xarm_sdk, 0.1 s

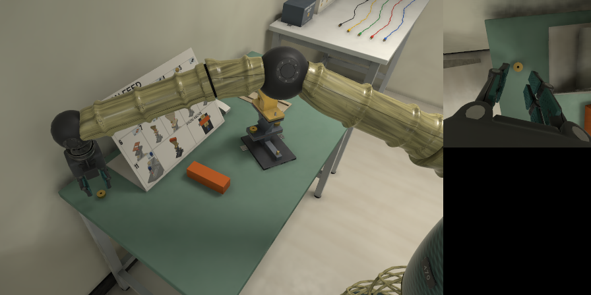R 1029 -135 89, 10 -13 -99, -75 -66 0, 40. Base. Camera 598 353 781, 11 -70 -70, -99 -17 1
arm.set_servo_cartesian([1029.1, -135.4, 88.9, 179.7, -9.4, -48.8])
arm.set_gripper_position(304)
base.move(0.0, 0.0, 0.0)

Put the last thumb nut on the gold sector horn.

arm.set_servo_cartesian([1029.8, -135.6, 66.6, 179.9, -9.5, -48.7])
